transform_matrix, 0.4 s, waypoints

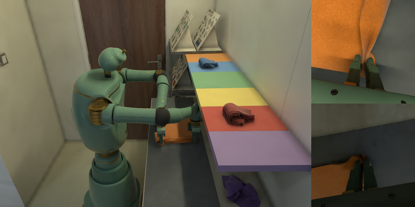R 589 -79 868, 0 0 -100, 5 -100 0, 5. L 382 -92 868, 0 0 -100, 6 -100 0, 11. Base. Camera 403 -1224 1767, -4 87 -49, 100 2 -3
right matrix: 0.999 0.050 -0.003 0.589 0.050 -0.999 0.003 -0.079 -0.003 -0.003 -1.000 0.868; gripper: 0.005
left matrix: 0.998 0.056 -0.001 0.382 0.056 -0.998 -0.002 -0.092 -0.001 0.002 -1.000 0.868; gripper: 0.011
base: 0.000 0.000 0.000

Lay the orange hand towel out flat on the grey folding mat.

right matrix: 0.997 0.058 0.043 0.589 0.058 -0.998 0.003 -0.076 0.044 -0.001 -0.999 0.879; gripper: 0.004
left matrix: 0.998 0.055 0.011 0.382 0.055 -0.998 -0.023 -0.087 0.009 0.024 -1.000 0.878; gripper: 0.008
